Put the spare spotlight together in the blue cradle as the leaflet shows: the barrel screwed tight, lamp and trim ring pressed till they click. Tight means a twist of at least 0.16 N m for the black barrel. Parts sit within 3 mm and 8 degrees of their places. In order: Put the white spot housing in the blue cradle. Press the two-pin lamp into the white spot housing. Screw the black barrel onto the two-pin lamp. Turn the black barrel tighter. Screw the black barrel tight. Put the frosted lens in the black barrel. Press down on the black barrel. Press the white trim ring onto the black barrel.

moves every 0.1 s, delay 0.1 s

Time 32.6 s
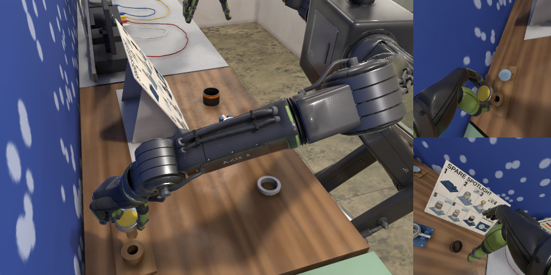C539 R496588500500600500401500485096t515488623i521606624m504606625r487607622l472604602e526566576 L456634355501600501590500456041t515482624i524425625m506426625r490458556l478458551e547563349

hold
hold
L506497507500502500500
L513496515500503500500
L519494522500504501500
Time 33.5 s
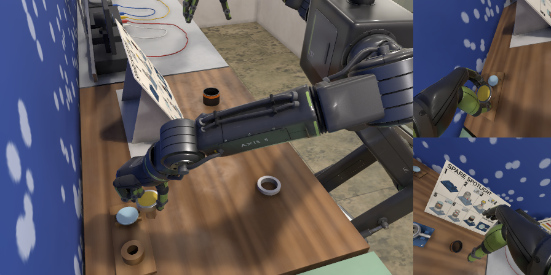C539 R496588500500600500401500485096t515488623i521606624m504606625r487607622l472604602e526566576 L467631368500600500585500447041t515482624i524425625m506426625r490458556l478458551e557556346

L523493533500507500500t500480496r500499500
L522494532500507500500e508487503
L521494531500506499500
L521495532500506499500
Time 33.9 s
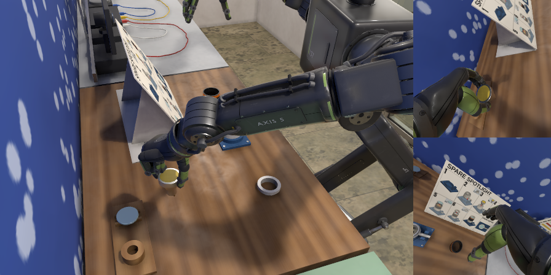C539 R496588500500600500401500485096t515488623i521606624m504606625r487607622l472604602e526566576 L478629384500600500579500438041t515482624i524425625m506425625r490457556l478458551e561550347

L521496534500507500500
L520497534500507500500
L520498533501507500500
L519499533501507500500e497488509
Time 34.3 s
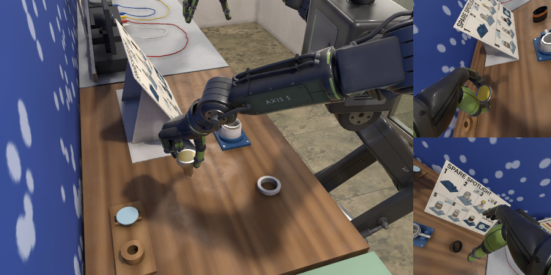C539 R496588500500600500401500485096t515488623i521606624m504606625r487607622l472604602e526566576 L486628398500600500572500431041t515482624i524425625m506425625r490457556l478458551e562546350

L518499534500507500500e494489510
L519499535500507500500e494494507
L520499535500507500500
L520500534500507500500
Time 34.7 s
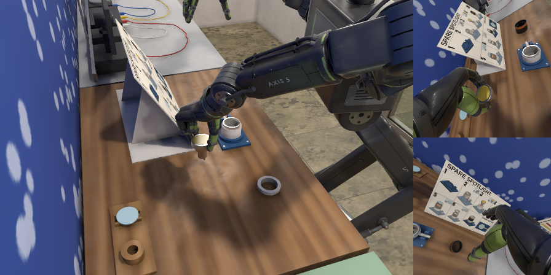C539 R496588500500600500401500485096t515488623i521606624m504606625r487607622l472604602e526566576 L493628411500600500565500424041t514482624i524425625m506425625r490457556l478458551e560541354

L518500535501507500500e490494510
L517500535501507500500e488499508
L517500534500508500500e486499509
L516498535500508500500e485498511
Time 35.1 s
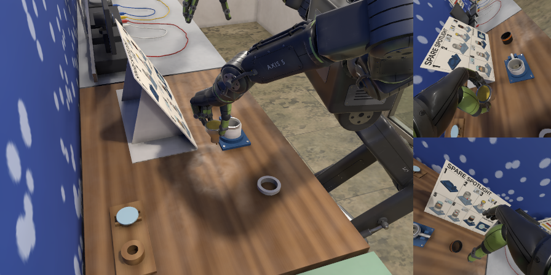C539 R496588500500600500401500485096t515488623i521606624m504606625r487607622l472604602e526566576 L502629428500600500555500417041t514482624i524425625m506425625r490457556l478458551e554539359

L515498535501507500500e484498513
L513499531501507500500e484499513
L511499526500506500500e486499512
L509499520500504500500e489500510
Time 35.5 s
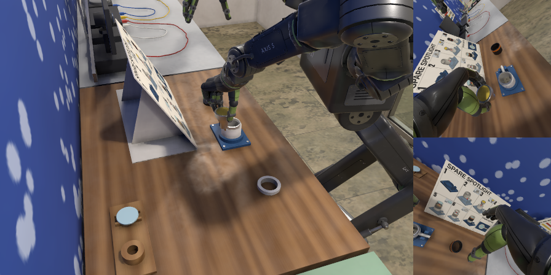C539 R496588500500600500401500485096t515488623i521606624m504606625r487607622l472604602e526566576 L506628440500600500547500412041t514482624i524425625m506425625r490457556l478458551e548537366

L507498513501503500500
L504498506t502480496i498510498
hold
hold
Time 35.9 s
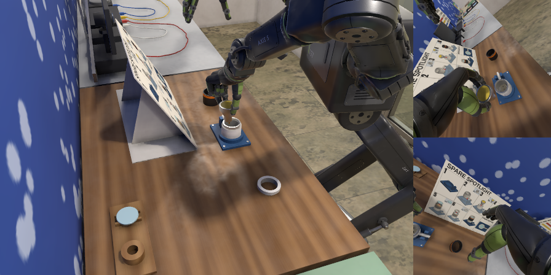C539 R496588500500600500401500485096t515488623i521606624m504606625r487607622l472604602e526566576 L509628445500600500544500410041t515482624i523425625m506426625r490457556l478458551e546537367

hold
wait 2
L500500499
hold
hold
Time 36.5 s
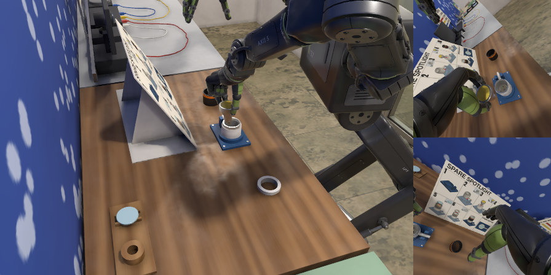C539 R496588500500600500401500485096t515488623i521606624m504606625r487607622l472604602e526566576 L508628445500600501544500410041t515482624i523425625m506426625r490457556l478458551e546538367

hold
Le499504496
Le497515488
L502499500e496524482
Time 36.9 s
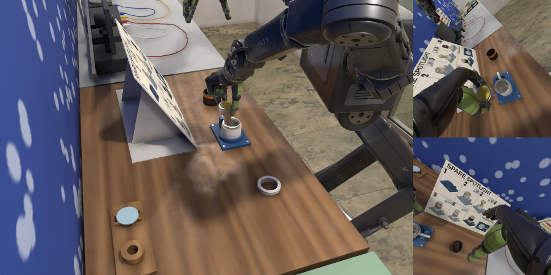C539 R496588500500600500401500485096t515488623i521606624m504606625r487607622l472604602e526566576 L508628445500600501544500410041t515482624i523425625m506426625r490457556l478458551e545541364

Le496529479
Le495531481
Le495532483
Le495532486
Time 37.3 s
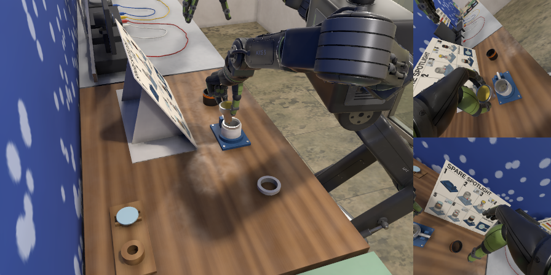C539 R496588500500600500401500485096t515488623i521606624m504606625r487607622l472604602e526566576 L508628445500600500544500410041t515482624i523425625m506426625r490457556l478458551e543554356

Le496532487
Le497524492
hold
hold
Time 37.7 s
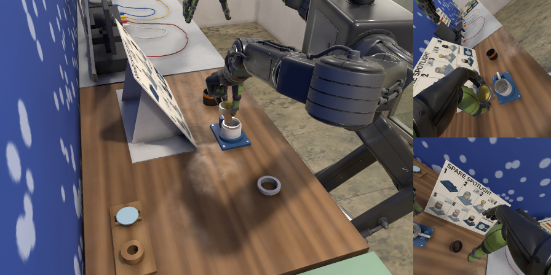C539 R496588500500600500401500485096t515488623i521606624m504606625r487607622l472604602e526566576 L508628445500600501544500410041t515482624i523425625m506426625r490457556l478458551e542563353

hold
L502500503500502500500
L503502506501504500500e496495505
L505504510501507501500e493492509
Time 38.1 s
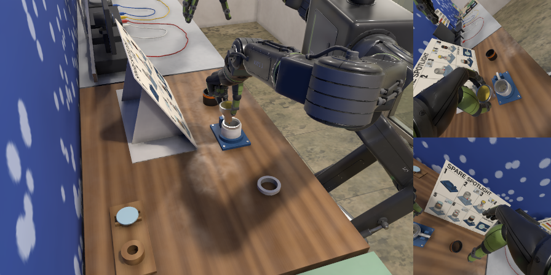C539 R496588500500600500401500485096t515488623i521606624m504606625r487607622l472604602e526566576 L509629447500600501540501409041t515482624i523425625m506426625r490457556l478458551e541562354

L506506513501509501500e491491511
L507507514501509501500e490492513
L507506514502509501500e490493514
L506505512502508501500e491495512
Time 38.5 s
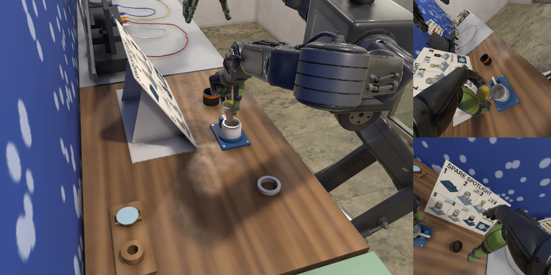C539 R496588500500600500401500485096t515488623i521606624m504606625r487607622l472604602e526566576 L511632453499600503527503404041t515482624i523425625m506426625r490457556l478458551e537559359

L504504510501507501500e492497509
L504503507501505500500e494500506
L503502505501503500500
hold
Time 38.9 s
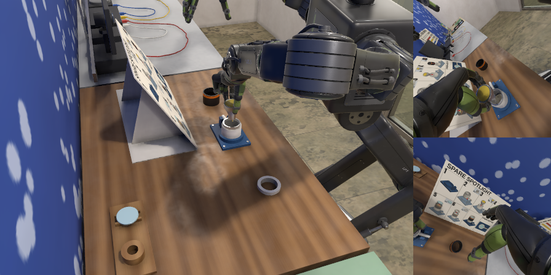C539 R496588500500600500401500485096t515488623i521606624m504606625r487607622l472604602e526566576 L512634456499600504521504402041t515482624i523425625m506426625r490457556l478458551e534558362

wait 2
L501500500
L501502500
L501505500
L501507500
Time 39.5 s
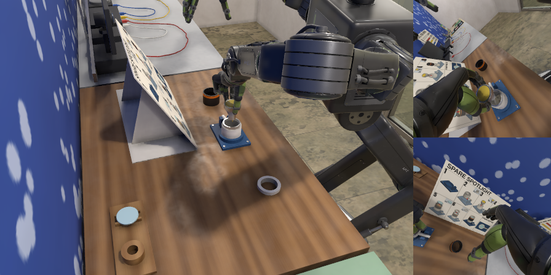C539 R496588500500600500401500485096t515488623i521606624m504606625r487607622l472604602e526566576 L512635456499600505521505402041t515482624i523425625m506426625r490457556l478458551e534558363

L501507500
L501507500
L501507500500501501500
L501508500
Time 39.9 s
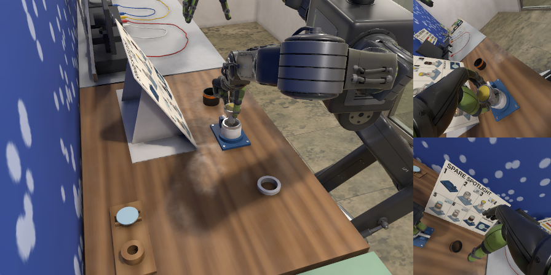C539 R496588500500600500401500485096t515488623i521606624m504606625r487607622l472604602e526566576 L512638456499600505521505402041t515482624i523425625m506426625r490457556l478458551e532559364

L501508500
L501507500
L502506501
L502505500
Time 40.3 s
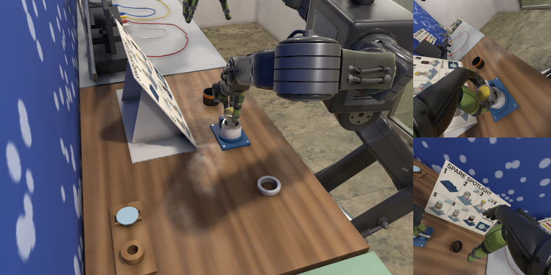C539 R496588500500600500401500485096t515488623i521606624m504606625r487607622l472604602e526566576 L512642456498600504520505402041t515482624i523425625m506426625r490457556l478458551e531561365

L502503500
L501502500
hold
hold
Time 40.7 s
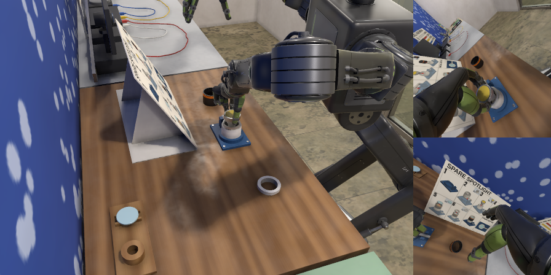C539 R496588500500600500401500485096t515488623i521606624m504606625r487607622l472604602e526566576 L513644456498600504520505402041t515482624i523425625m506426625r490457556l478458551e530561365

hold
L501499499
L501500499
L500501499
hold
L501501500
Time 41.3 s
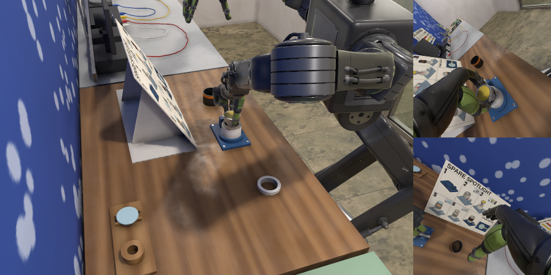C539 R496588500500600500401500485096t515488623i521606624m504606625r487607622l472604602e526566576 L512645456498600504520505402041t515482624i523425625m506426625r490457556l478458551e530562365

L501501500
L501501500
L501501500
L501501500
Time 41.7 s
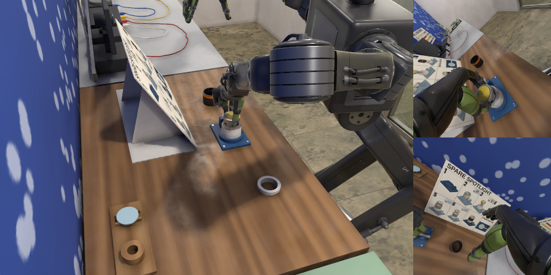C539 R496588500500600500401500485096t515488623i521606624m504606625r487607622l472604602e526566576 L512645456498600504520505402041t515482624i523425625m506426625r490457556l478458551e530562365

L501501500
hold
hold
hold
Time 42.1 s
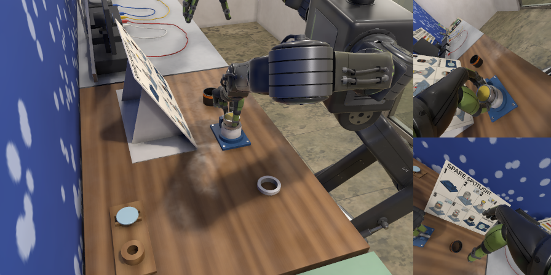C539 R496588500500600500401500485096t515488623i521606624m504606625r487607622l472604602e526566576 L512646456498600504520505402041t515482624i523425625m506426625r490457556l478458551e530562365

Lt501471493i499515497m500513497
L501500500t501469491i499516496m500514496
L501501500t502468491i499517496m500516496
Lm500516495
L501501500
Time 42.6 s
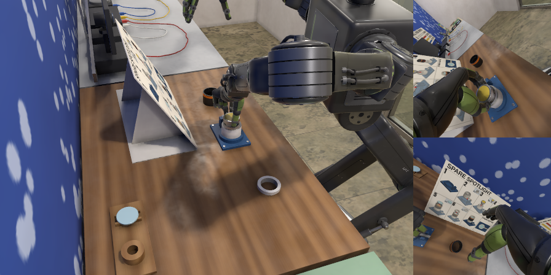C539 R496588500500600500401500485096t515488623i521606624m504606625r487607622l472604602e526566576 L512646456498600504520505402041t514481624i524426625m506426625r490457556l478458551e529562365

L501502500
hold
L500502499
L500503499
L500504499
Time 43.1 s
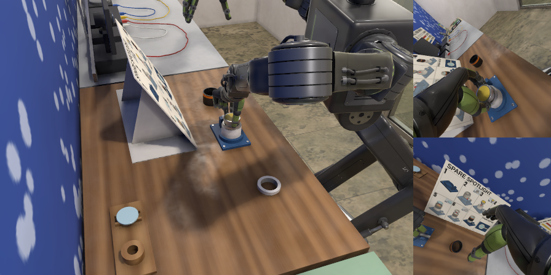C539 R496588500500600500401500485096t515488623i521606624m504606625r487607622l472604602e526566576 L512646456498600505520505402041t514482624i524426625m507426625r490457556l478458551e529563365

Le498500503
L501505499
Lt504467490i497517496
hold
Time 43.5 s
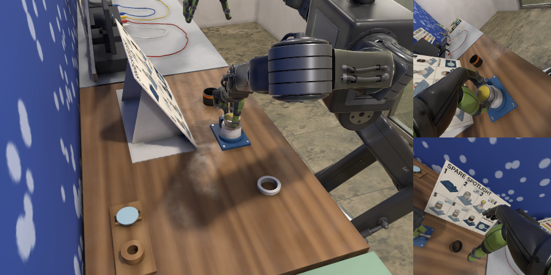C539 R496588500500600500401500485096t515488623i521606624m504606625r487607622l472604602e526566576 L513647456498600505520505402041t514482624i524426625m506426625r490457556l478458551e529562366

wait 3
L501504499
L501502499
L501501499
L500500499
L500499499
L500498499
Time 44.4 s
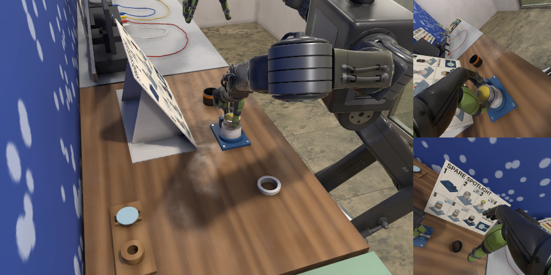C539 R496588500500600500401500485096t515488623i521606624m504606625r487607622l472604602e526566576 L512646456498600504520505402041t514481624i524426625m506426625r490457556l478458551e529561366

L500497499
L501496499
L501496500t505467490
L501496500
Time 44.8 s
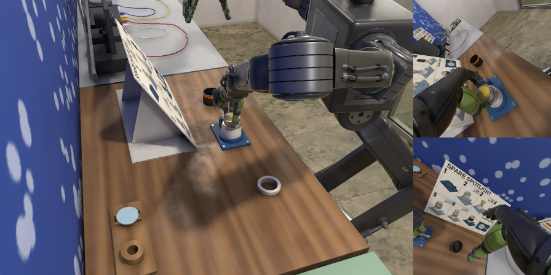C539 R496588500500600500401500485096t515488623i521606624m504606625r487607622l472604602e526566576 L512646456499600504520505402041t515482624i524426625m506426625r490457556l478458551e530561366

hold
hold
L501498500
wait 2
L501499500
hold
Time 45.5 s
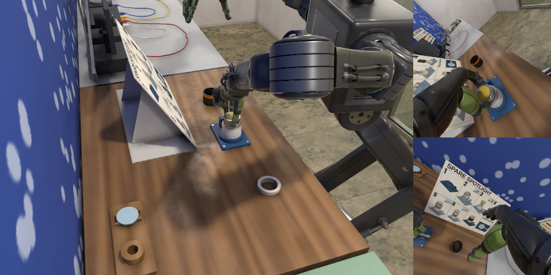C539 R496588500500600500401500485096t515488623i521606624m504606625r487607622l472604602e526566576 L512645456498600504520505402041t515482624i524426625m506426625r490457556l478458551e530561366

L501500500
L501501500
L501502500500499500500
L501502500
hold
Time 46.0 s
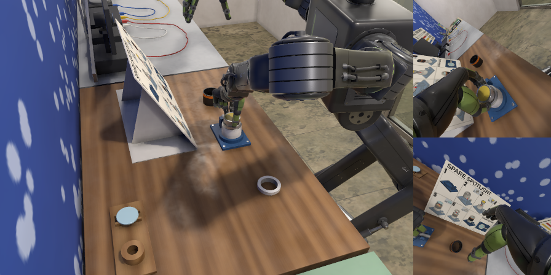C539 R496588500500600500401500485096t515488623i521606624m504606625r487607622l472604602e526566576 L512646456498600504521505402041t515482624i524426625m506426625r490457556l478458551e529561366

L501501500
hold
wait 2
Lt502483497i499509499m500508498
Lt500499500i500500501m500501500
